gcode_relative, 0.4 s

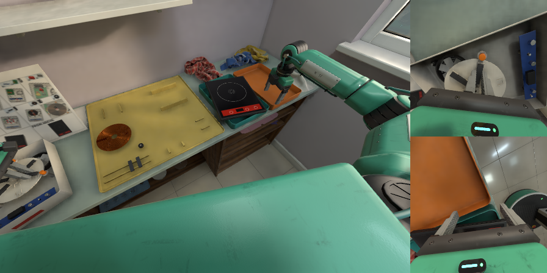R 619 -469 886, 0 0 -100, -100 -7 0, 100. L 412 600 865, 0 0 -100, -100 -3 0, 13. Base. Camera 123 -13 1361, 54 -11 -83, -20 -98 0

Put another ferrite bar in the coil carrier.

T2 G91 G1 X0.5 Y-0.1 Z-5.8 A0.0 B0.0 C0.0 S0.0
